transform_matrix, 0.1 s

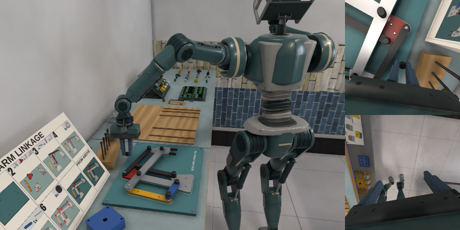R 537 -266 241, 0 0 -100, 0 -100 0, 110. L -145 707 64, -7 1 -100, 26 97 -1, 17. Base. Camera -1077 673 652, 90 -15 -42, -17 -99 -1
right matrix: 1.000 0.000 0.000 0.537 0.000 -1.000 0.001 -0.266 0.000 -0.001 -1.000 0.241; gripper: 0.110
left matrix: -0.962 0.262 -0.073 -0.145 0.262 0.965 0.015 0.707 0.075 -0.005 -0.997 0.064; gripper: 0.017
base: 0.000 0.000 0.000

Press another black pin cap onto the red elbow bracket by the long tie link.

right matrix: 1.000 0.000 0.000 0.537 0.000 -1.000 0.000 -0.266 0.000 0.000 -1.000 0.240
left matrix: -0.986 0.142 -0.082 -0.197 0.143 0.990 0.001 0.714 0.081 -0.011 -0.997 0.064; gripper: 0.009
